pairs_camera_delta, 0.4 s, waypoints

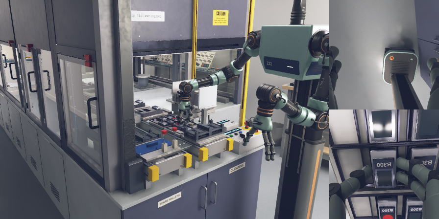R 132 84 1863, 0 96 29, -79 18 -59, 32, tips 0 -25 145, 12 25 146, -12 25 146. L 377 164 1154, -12 97 23, -40 -26 88, 126, tips 0 75 145, 12 -74 147, -12 -74 147. Base. Camera 798, 0 -96 -29

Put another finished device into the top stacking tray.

R: position x=+1 y=-21 z=-9 rotation rx=+0.2 ry=+0.1 rz=-0.3 grip=-16 thumb thumb_x=+0 thumb_y=+16 thumb_z=-5 index index_x=+0 index_y=-12 index_z=-3 middle middle_x=+0 middle_y=-12 middle_z=-3 | L: position x=-1 y=+0 z=+0 | base forward=+0 left=+0 turn_left=+0.0
